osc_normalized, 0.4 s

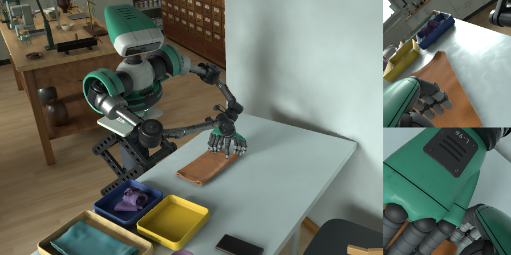R 480 143 28, -1 -15 -99, 8 98 -15, 49, tips 15 14 125, 21 79 125, 4 79 125, -13 80 122, -28 82 109. L 387 148 27, -1 -19 -98, 8 98 -19, 49, tips 15 -14 124, 21 -79 125, 4 -79 125, -13 -79 122, -27 -82 109. Base. Camera 1377 -1274 1075, -55 69 -47, 80 60 -6

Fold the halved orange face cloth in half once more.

[-0.001, -0.005, -0.034, 0.000, 0.000, 0.000, -0.03, 0.000, 0.000, 0.000, 0.000, 0.000, 0.000, 0.000, 0.000, 0.000, 0.000, 0.000, 0.000, 0.000, 0.000, 0.000, 0.001, -0.010, -0.026, 0.000, 0.000, 0.000, -0.03, 0.000, 0.000, 0.000, 0.000, 0.000, 0.000, 0.000, 0.000, 0.000, 0.000, 0.000, 0.000, 0.000, 0.000, 0.000, 0.000, 0.000, 0.000]
